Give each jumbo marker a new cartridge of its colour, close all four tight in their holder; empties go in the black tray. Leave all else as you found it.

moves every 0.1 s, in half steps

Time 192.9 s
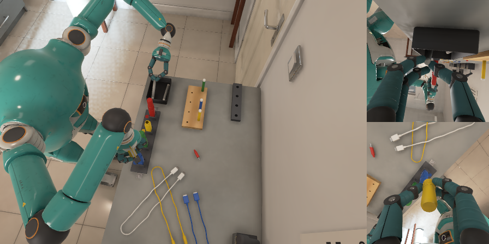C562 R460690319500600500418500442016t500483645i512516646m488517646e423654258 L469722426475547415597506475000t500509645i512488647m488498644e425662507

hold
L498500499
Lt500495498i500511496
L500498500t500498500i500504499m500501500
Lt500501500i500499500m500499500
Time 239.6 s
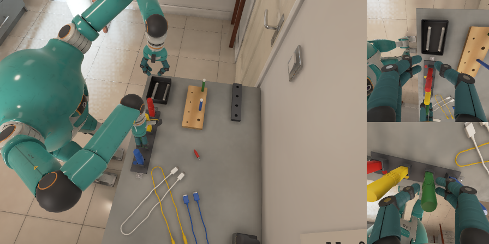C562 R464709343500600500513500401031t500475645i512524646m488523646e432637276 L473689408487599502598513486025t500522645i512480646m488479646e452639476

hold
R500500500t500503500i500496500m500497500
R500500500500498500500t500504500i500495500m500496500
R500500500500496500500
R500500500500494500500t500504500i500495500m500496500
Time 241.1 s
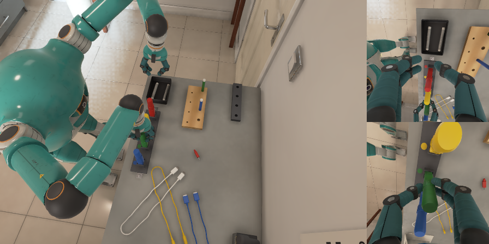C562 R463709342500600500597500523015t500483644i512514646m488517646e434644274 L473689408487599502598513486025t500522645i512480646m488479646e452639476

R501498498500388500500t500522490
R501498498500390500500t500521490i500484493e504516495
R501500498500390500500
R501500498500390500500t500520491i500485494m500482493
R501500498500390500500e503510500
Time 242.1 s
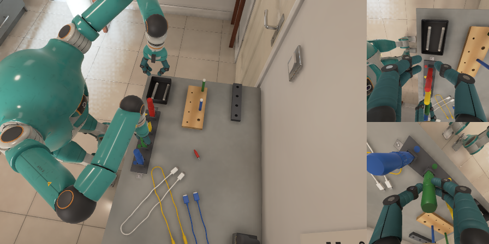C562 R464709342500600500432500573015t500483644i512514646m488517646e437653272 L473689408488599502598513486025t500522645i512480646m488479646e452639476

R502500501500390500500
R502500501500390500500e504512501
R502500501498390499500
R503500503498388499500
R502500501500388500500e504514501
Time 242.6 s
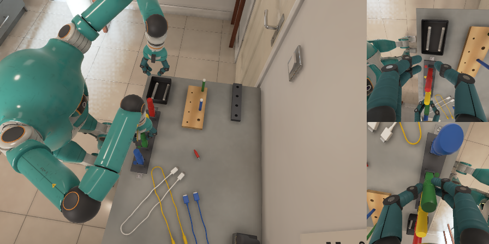C562 R464709342500600500403500477015t500483644i512514646m488517646e438657272 L473689408487599502598513486025t500522645i512480646m488479646e452639476

R500500503500390500500
R499500502500398500500e503510500
R499500502500436500500
Rt500517493i500488495m500484494
R500500500501496498500t500513495i500491497m500487496
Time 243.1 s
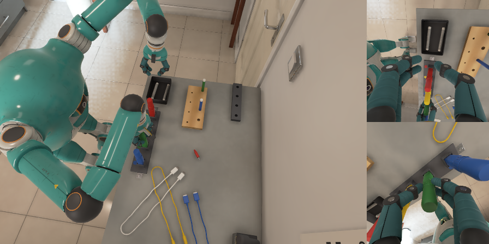C562 R464709342500600500432500426015t500483645i512514646m488517646e439659273 L473689408487599502598513486025t500522645i512480646m488479646e452639476

hold
hold
R502500501500502500500t500510496i500493498m500490497
R503500500500512500500t500504499i500497499m500497499
R501500498500546500500t500499500i500501500m500501500
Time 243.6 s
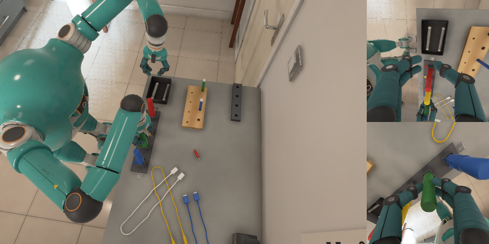C562 R464709342500600500427500432017t500482645i512515646m488518646e439659272 L473689408487599502598513486025t500522645i512480646m488479646e452639476

R501502498500582500500t500498500i500502500m500502500e497486503
R500502497500600500500t500497500i500503500m500503500
R500500497500608500500t500496500i500504500m500504500
R498500499500610500500t500496500i500506500m500504500e494484498
R498500499500610500500i500505500m500502500
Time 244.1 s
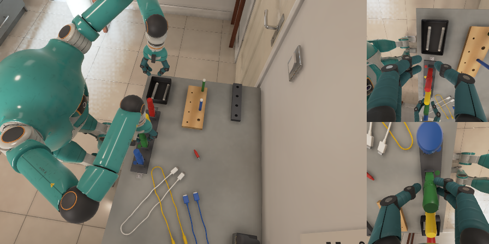C562 R464709342500600500402500522028t500477645i512521646m488523647e437656272 L473689408487599502598513486025t500522645i512480646m488479646e452639476

R498500499500610500500t500498500
R498500499500610500500i500502500e494484498
R496500499500610500500
R497498500500610500500
R497500500502610501500e494484501
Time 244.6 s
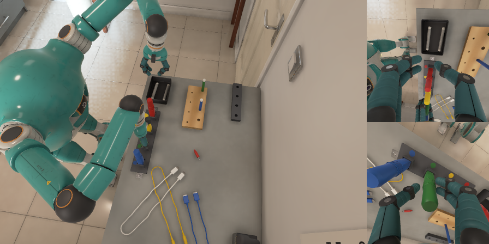C562 R463709342500600500460501592031t500476645i512523646m488523647e436652272 L473689408487599502598513486025t500522645i512480646m488479646e452639476

R499500502502612501500
R499500502500612500500
R499500502500610500500e496486502
R499500502500610500500
R499500502500610500500e495480503
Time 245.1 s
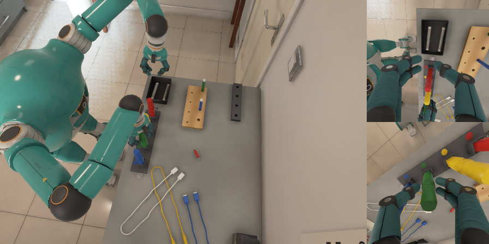C562 R463709342500600500568500574031t500476645i512523646m488523647e435648273 L473689408487599502598513486025t500522645i512480646m488479646e452639476

R499500502500610500500
R499500502500610500500
R502500501500610500500e495482503
R502498501500610500500
R500498503500610500500
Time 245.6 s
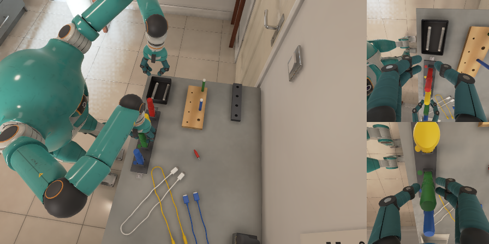C562 R463709342500600500598500479031t500476645i512523646m488523647e434643274 L473689408487599502598513486025t500522645i512480646m488479646e452639476

R500500503500610500500e495482506
R502500501500610500500
R502500501500610500500
R502500501500610500500e494480508
R503500500500602500500
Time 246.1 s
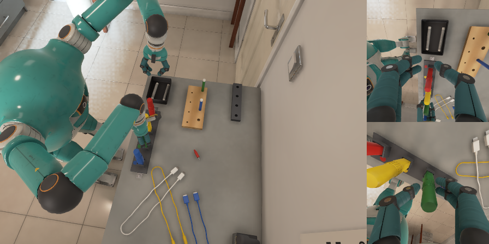C562 R464709343500600500532500405031t500476645i512523646m488523647e433638276 L473689408487599502598513486025t500522645i512480646m488479646e452639476

R503500500500564500500
R502500501500524500500
R500500500
hold
Rt500504500i500496500m500496500
R500500500500498500500m500495500
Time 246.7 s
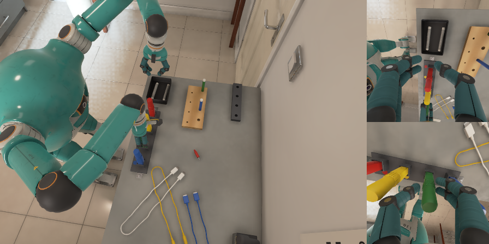C562 R464709343500600500513500401029t500476645i512523646m488523647e432637276 L473689408487599502598513486025t500522645i512480646m488479646e452639476

R500500500500496500500t500504500i500496500m500495500
R500500500500494500500t500504500i500495500m500495500
R500500500500486500500t500504500m500496500
R498500499500454500500t500510496i500493497m500492497
R498500499500422500500t500517492i500488495m500486494e502508494
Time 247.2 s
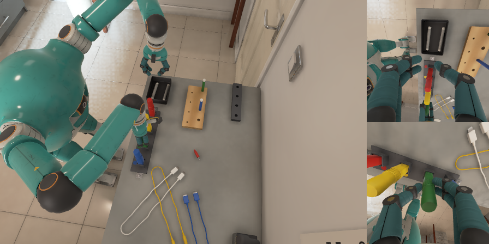C562 R464709343500600500530500405019t500482645i512516646m488518647e433638276 L473689408487599502598513486025t500522645i512480646m488479646e452639476

R498500499500404500500t500513495i500492497m500488496
R497500500501394498500t500514494i500491497m500486495
R497502497500390500500t500517493i500489496m500483494e503518493
R497500497500390500500t500520491i500487495m500481492
R498500499500390500500t500522490i500485495m500479492
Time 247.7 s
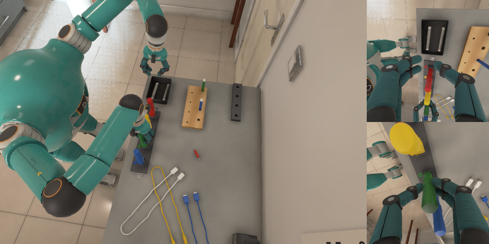C562 R463709342500600500596500472016t500483644i512514645m488517646e434642274 L473689408487599502598513486025t500522645i512480646m488479646e452639476

R501500498500390500500t500524488i500484493m500478490e504514495
R501500498500390500500t500524488i500484493m500477490
R501500498500390500500i500485494m500478491
R500498497500388500500t500523489e503512497
R501498498500390500500
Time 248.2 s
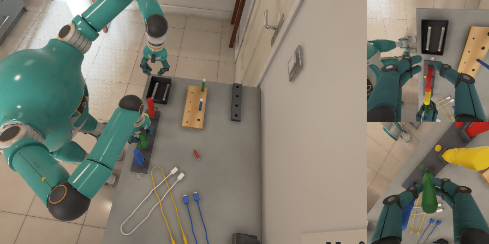C562 R463709342500600500572500569015t500483644i512514645m488517646e435647273 L473689408487599502598513486025t500522645i512480646m488479646e452639476

R501498498500390500500t500522490i500486495m500479492
R503500497498390499500
R503500500498388499500e506512502
R503500500499390502500t500520491i500487495m500480492
R503500500499390502500t500519491i500488495
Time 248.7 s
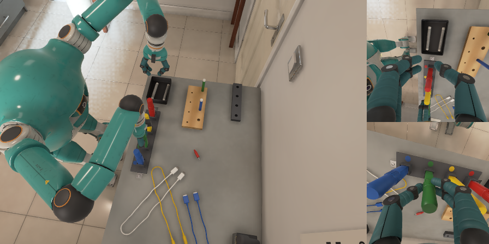C562 R464709342500600500477500597015t500484644i512514645m488517647e436651272 L473689408487599502598513486025t500522645i512480646m488479646e452639476

R503500500500390500500m500481492e504512501
R502500501500388500500t500518492i500489496
R502500501500390500500
R502500501498390499500e506512502
R502500501498390499500
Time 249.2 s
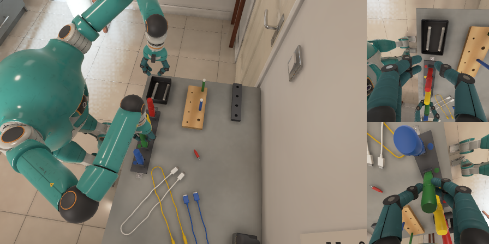C562 R464709342500600500404500529015t500483645i512514645m488517647e438655272 L473689408487599502598513486025t500522645i512480646m488479646e452639476

R502500501500388500500e504512501
R502500501500388500500m500482493
R500500503501390498500e503512500
R500500503500398500500
R500500500500436500500
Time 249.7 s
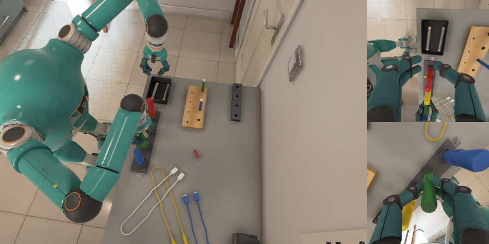C562 R464708342500600500425500433015t500483645i512514645m488517646e439659273 L473689408487599502598513486025t500522645i512480646m488479646e452639476

R500500500t500516493i500492497m500484493
Rt500512495i500494498m500487495
hold
Rt500509497i500495499m500489497
Rt500503499i500498500m500496499
R500500500500510500500t500499500i500501500m500501500
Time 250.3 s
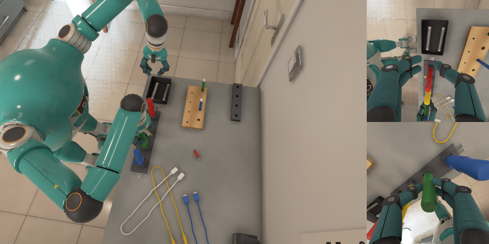C562 R464708342500600500431500427017t500482645i512515646m488518647e439659273 L473689408487599502598513486025t500522645i512480646m488479646e452639476

R500500500500546500500t500498500i500502500m500502500
R500500500500582500500t500497500i500503500m500503500e494482498
R500500500500600500500t500496500i500504500m500504500
R500500497500608500500i500504500
R500500497500610500500i500504500
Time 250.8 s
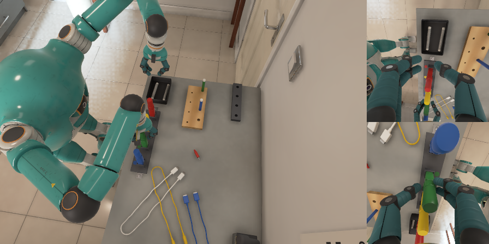C562 R464708342500600500400500502027t500477645i512520646m488523647e438656272 L473689408487599502598513486025t500522645i512480646m488479646e452639476

R500500497500610500500t500499500i500504500e496484502
R498500499500610500500t500499500
R498500499500610500500t500499500
R498502499500610500500t500499500e494482501
R497500500500610500500
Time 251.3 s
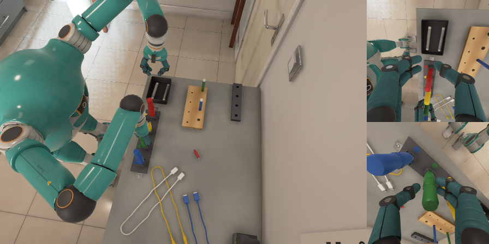C562 R464709342500600500451500587030t500476645i512523646m488523647e437652272 L473689408487599502598513486025t500522645i512480646m488479646e452639476

R497500500500612500500
R497500500500612500500e496486502
R497500500500610500500
R497500500500610500500e493482499
R497500500500610500500
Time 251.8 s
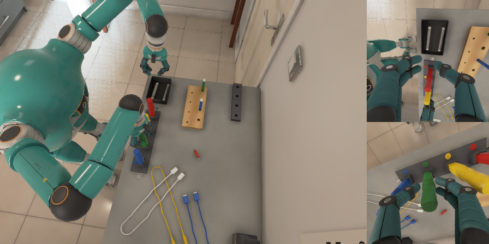C562 R463709342500600500541500591030t500476645i512523646m488523647e435648273 L473689408487599502598513486025t500522645i512480646m488479646e452639476

R499498502500610500500
R500500503501610498500e495482503
R502500501501610498500
R500500503500610500500
R500500503502610501500e495482506
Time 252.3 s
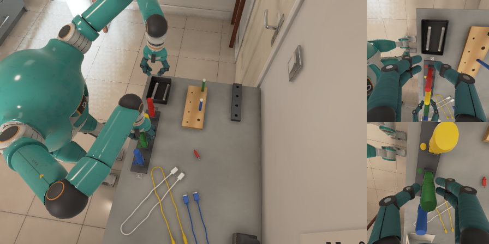C562 R463709342500600500600500500030t500476645i512523646m488523647e434644274 L473689408487599502598513486025t500522645i512480646m488479646e452639476

R500500503500610500500
R502498501500612500500
R502498501500610500500e495482503
R501500498500610500500
R500500500500610500500
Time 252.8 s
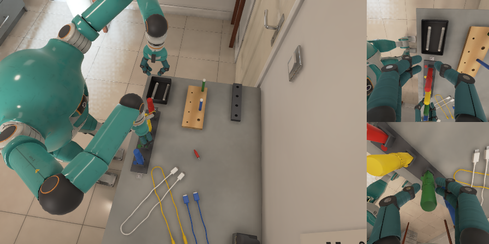C562 R463708343500600500550500413030t500476645i512523646m488523647e433639275 L473689408487599502598513486025t500522645i512480646m488479646e452639476

R502500501500604500500e492480507
R502500501500564500500
R500500500500522500500
hold
hold
Rt500504500i500496500m500494499
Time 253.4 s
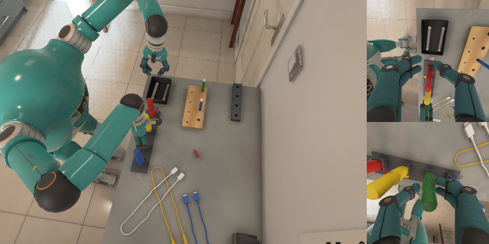C562 R464708343500600500513500401030t500476645i512523646m488523647e432637276 L473689408487599502598513486025t500522645i512480646m488479646e452639476

R500500500500498500500
R502500501500494500500t500504501i500496501m500494500
R502500501500484500500t500504500i500496500m500495500
R500500500500456500500t500504500i500496500
R498500499500424500500t500506498i500497499m500496499
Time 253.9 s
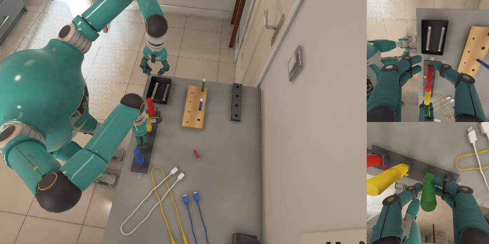C562 R464708343500600500530500405020t500481646i512518646m488517647e432638276 L473689408487599502598513486025t500522645i512480646m488479646e452639476

R498500499500402500500t500515493i500490496m500488495e505514494
R498500499500394500500t500520490i500486494m500484493
R498500499500390500500t500517492i500488495m500486494
R498500499500390500500t500519491i500486495m500483493e504516495
R498500499500390500500t500523489i500484493m500480491
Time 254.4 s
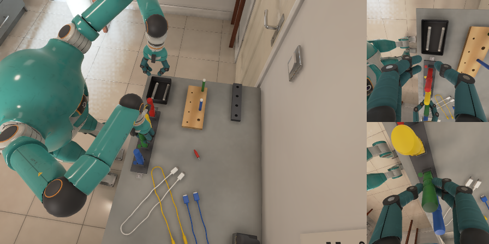C562 R463708342500600500596500472016t500483644i512516645m488517646e434642274 L473689408487599502598513486025t500522645i512480646m488479646e452639476

R498500499500390500500t500526487i500481492m500477490
R501500498500390500500e502512494
R500500497500390500500
R500500497500390500500t500525487i500482493m500478490
R501500498500388500500
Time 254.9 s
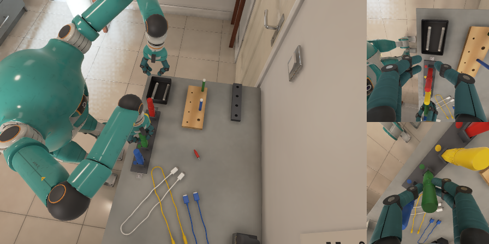C562 R463708342500600500572500569015t500484644i512515645m488517646e435647273 L473689408487599502598513486025t500522645i512480646m488479646e452639476

R501500498500388500500e503512497
R501500498499390502500
R503498500499390502500
R503498500500390500500t500524488i500483493e504514498
R503500500500390500500
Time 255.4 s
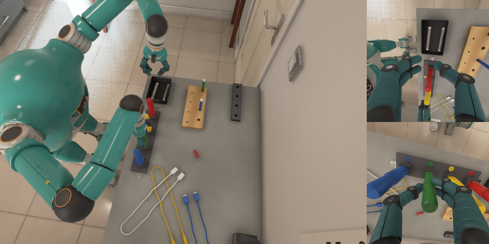C562 R464708342500600500477500597015t500484644i512515645m488517646e436651272 L473689408487599502598513486025t500522645i512480646m488479646e452639476

R501500498498388499500
R503500500498390499500e504510501
R503500500500390500500
R502500501500390500500
R500500503500390500500e506514502
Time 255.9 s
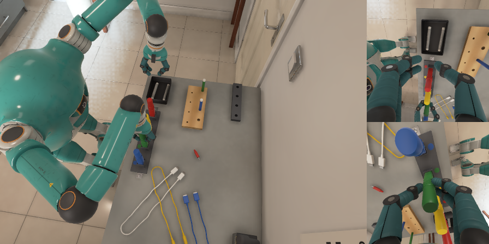C562 R464708342500600500404500529015t500484644i512515645m488516646e437656272 L473689408487599502598513486025t500522645i512480646m488479646e452639476

R500500503498388499500
R500500503498390499500e505508504
R499500502500390500500
R499496502500398500500
R500490503500436500500
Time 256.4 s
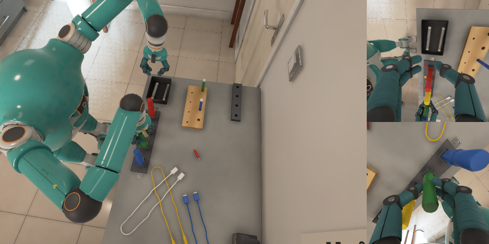C562 R464708342500600500425500433015t500484644i512515645m488517646e439659272 L473689408487599502598513486025t500522645i512480646m488479646e452639476

R502480501500476500500
R501474498t500521490i500486494m500480491
R501476498t500516493i500490496m500484493
R502486501
hold
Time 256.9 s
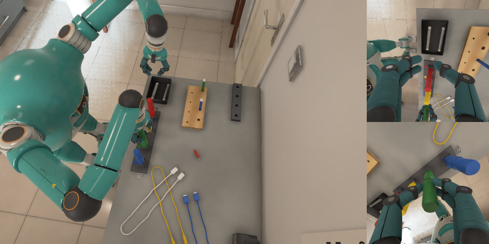C562 R464703342500600500433500426016t500483644i512515645m488517646e439657273 L473689408487599502598513486025t500522645i512480646m488479646e452639476

R500500500i500489496
hold
R500496500
R500474500
R501452498e495470506
R498444493500502500500
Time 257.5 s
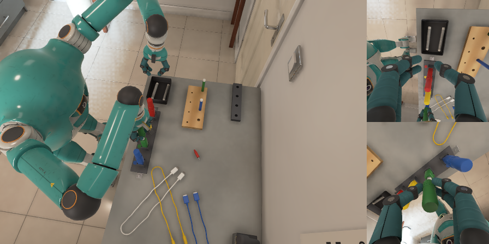C562 R465697342500600500433500426016t500483644i512515645m488517646e438654274 L473689408487599502598513486025t500522645i512480646m488479646e452639476

R493448479500506500500
R491464447500516500500
R486482415500524500500
R482498398500528500500e430498428
R480506391499530502500
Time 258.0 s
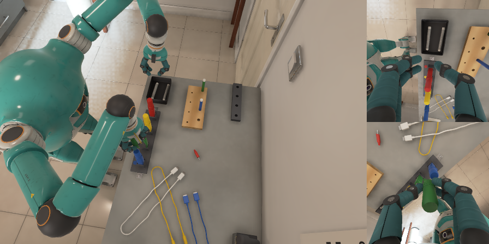C562 R461689325501600500421501438016t500483644i512515645m488517646e427651262 L473689408487599502598513486025t500522645i512480646m488479646e452639476

R480506391499530502500
R482504395500528500500
R487500418500522500500
R491500444499516502500 L498500496
R496500473499508502500 L498502478
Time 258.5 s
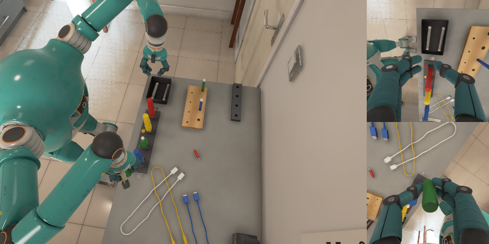C562 R457690301500600500409500458016t500483644i512515645m488517646e408652249 L472689408487599502598513486025t500522645i512480646m488479646e452639475

R501500493 L495502455
L492502424
L488502403
Rt500517493i500488496m500483493 L484502395e529484410
L484502395e523484408
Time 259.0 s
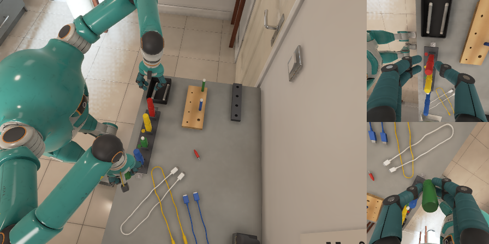C562 R457690300500600500409500459016t500483644i512515645m488517646e407653249 L470689387487599502598513486025t500522645i512480646m488479646e459636458

L486504396e520492405
L489504396e515498404
L487504398e508498404
L485504398e501498403
L485506401
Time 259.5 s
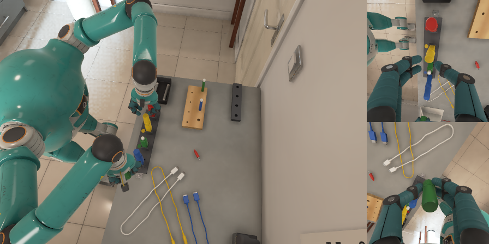C562 R457690300500600500409500459016t500483645i512515646m488517646e407653249 L466690358487599502598513486025t500522645i512480646m488479646e462635431

Rt500516493i500489496 L490508407
L491522428
L492542453
L498564478
R500500500 L501576493
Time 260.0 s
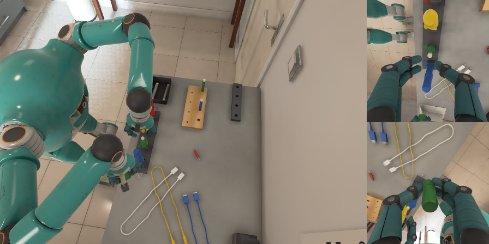C562 R457690300500600500409500459016t500483645i512515646m488517646e407653249 L464700341487599502598513486025t500522645i512480646m488479646e462640414

L501564498
L500542500
L500520500
L500506500
hold
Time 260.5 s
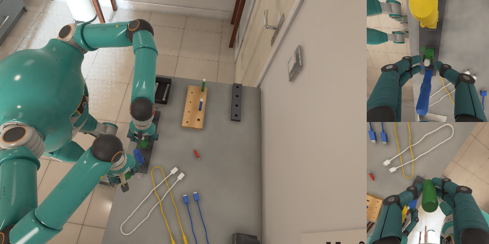C562 R457690300500600500409500459016t500483645i512515646m488517646e407653249 L464710341487599502598513486025t500522645i512480646m488479646e464645414

hold
L498498499t500495500i500505500m500505500
L498496499
L498496499t500495500m500505500
Lt500495500i500505500m500505500
Lt500495500i500505500m500505500
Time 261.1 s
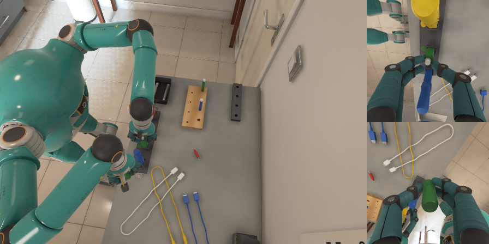C562 R457690300500600500409500459016t500483645i512515646m488517646e407653249 L463709341487599502598513486012t500515645i512486647m488486647e464645414

Lt500495500i500505500m500505500
Lt500495500i500505500m500505500
Lt500501500i500500499m500505500
L500498500t500501500m500505500
L500496500i500500499m500505500
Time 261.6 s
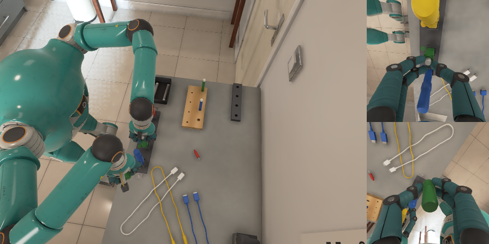C562 R457690300500600500409500459016t500483645i512515646m488517646e407653249 L463709341487599502598513486006t500513646i512487646m488493647e464645414

L498496499t500494498i500504499m500502499
L498496499t500490496i500507498m500503497
L500494500t500488495i500510497m500505497
L500488500
L500482500t500492497i500511496
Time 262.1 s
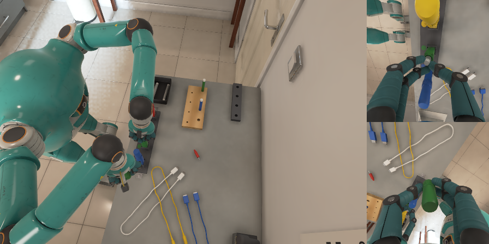C562 R457690300500600500409500459016t500483645i512515646m488517646e407653249 L463707341487599502598513486000t500509645i512487647m488498644e463644414

L500482500i500512496
L500488500
hold
hold
hold
L501476498
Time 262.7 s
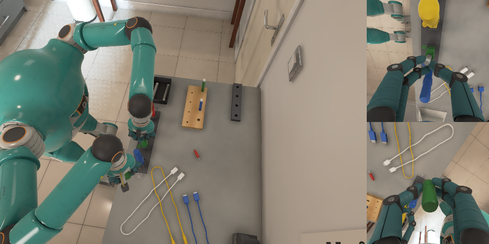C562 R457690300500600500409500459016t500483645i512515646m488517646e407653249 L463704341487599502598513486000t500510645i512488647m488499644e463643414

L501448498
L498418499
L500402503
L511412509
L523436516
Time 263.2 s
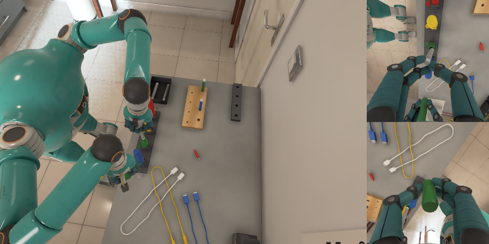C562 R457690300500600500409500459016t500483645i512515646m488517646e407653249 L464684341488599502598513486000t500510645i512488647m488499644e459634413

Rt500515494i500490496 L544466538
L559486560498500499500e510494549
L552502583494500501500
L533506599492500501500
L522506607492500501500i500512495
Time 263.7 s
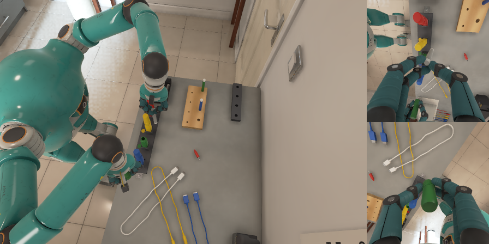C562 R457690300500600500409500459016t500483645i512515646m488516646e407653248 L476680359487599498598512486000t500510645i512488647m488499644e462634431

L515506609490500502500
L512510610485500503500
L510516608479500504500
L507532606465500505500e462542649
L503550602453500508500
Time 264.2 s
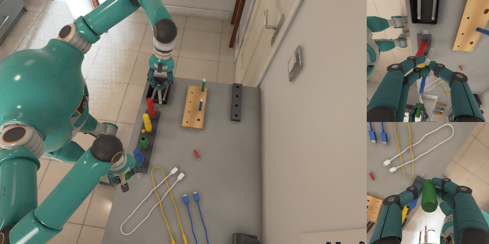C562 R457690300500600500409500459016t500483645i512515646m488516646e407653248 L479684388485596478598512483000t500510645i512488647m488499644e457641468

L497562600446500510500
L495564599441500509500
L494564597440500508500
L495566596440500508500
L494570587444500509500
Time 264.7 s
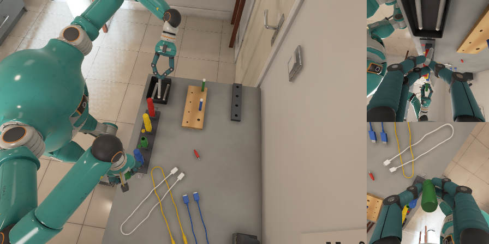C562 R457690300500600500409500459016t500483645i512515645m488516646e407653248 L478701414478569431597509477000t500510645i512488647m488499644e433657502

L495572576451500507500
L497572554466500504500
L499568530482500501500
L498558512t500493497i500513494
L500546503
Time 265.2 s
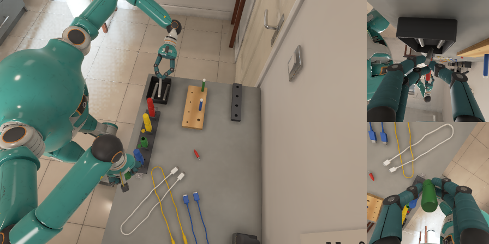C562 R457690300500600500409500459016t500483645i512515645m488516646e407653248 L477719426476547415597506476000t500510645i512488647m488499644e429663506

L501524498500500500500
L500508500
hold
hold
L501498498t500494498i500510497
Lt500498499i500503499
